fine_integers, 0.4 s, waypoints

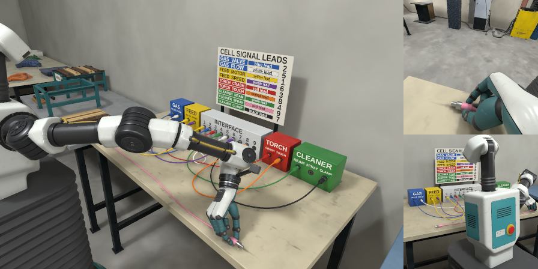R 297 -733 15, -10 -49 -86, -98 21 0, 2, tips 15 34 124, 16 59 125, 6 44 69, -10 40 61, -21 40 55. Base. Camera -194 -996 587, 72 55 -42, 61 -79 1
29710,-73293,1468,16928,-20999,4608,228,1501,3380,12399,1642,5851,12549,630,4366,6900,-961,3983,6100,-2085,3982,5534,0,0,0

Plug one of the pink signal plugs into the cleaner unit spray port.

29698,-73291,1575,16930,-20991,4599,0,1782,4385,12097,1757,4863,12154,635,4377,6420,-958,4073,5719,-2107,4057,5275,-6,-7,-2
